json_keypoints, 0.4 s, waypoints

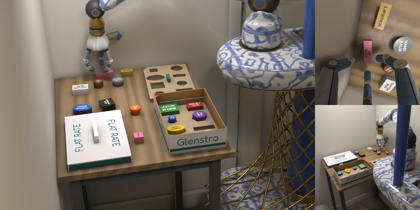R 644 -242 55, 2 -10 -99, 26 96 -9, 46, tips 0 -31 146, 27 16 147, -27 15 146. Base. Camera 715 1692 959, -13 -86 -50, -98 18 -5
{"arm": {"points": [641.7, -230.2, 174.4, 635.5, -273.7, 58.0, 652.8, -210.3, 52.1], "thumb": [0.0, -31.0, 146.5], "index": [26.8, 15.5, 146.7], "middle": [-26.8, 15.3, 146.3]}, "base": [0.0, 0.0, 0.000]}

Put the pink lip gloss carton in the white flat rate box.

{"arm": {"points": [644.0, -230.4, 172.5, 638.8, -274.8, 56.4, 656.1, -211.3, 50.1], "thumb": [0.0, -31.3, 146.5], "index": [27.5, 15.4, 146.6], "middle": [-26.8, 15.2, 146.3]}}
